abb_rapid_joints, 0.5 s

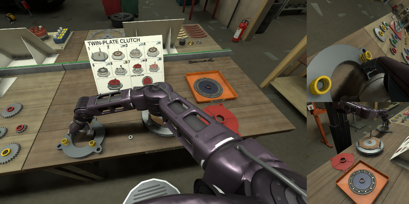R joints 73 -8 -99 71 78 -48 -12, 424 230 890, 7 -11 -99, -1 99 -11, 71, tips 21 16 105, 19 100 99, 3 99 103, -11 96 100, -31 101 74. Torso joints 720. Base. Head -13 52. Camera 124 -17 1434, 60 -14 -79, -23 -97 0
MoveAbsJ [72.9,-7.7,-98.9,70.6,78.4,-47.9,-12.3], vmax, fine, tool0;
g_MoveTo 71.1;
Set_thumb [20.9,16.0,104.9];
Set_index [18.9,100.0,99.2];
Set_middle [3.0,99.5,103.5];
Set_ring [-11.4,95.9,99.8];
Set_little [-31.1,101.0,74.0];
Set_torso [720.0];
Set_base [0.0,0.0,0.0];
Set_head [-13.2,52.0];

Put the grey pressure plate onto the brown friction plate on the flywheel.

MoveAbsJ [67.9,-7.8,-95.5,68.6,73.7,-49.7,-14.5], vmax, fine, tool0;
g_MoveTo 71.9;
Set_thumb [20.9,15.9,104.9];
Set_index [18.8,100.2,99.2];
Set_middle [3.0,99.7,103.4];
Set_ring [-11.5,96.1,99.7];
Set_little [-31.7,103.5,71.0];
Set_base [0.0,-0.1,0.0];
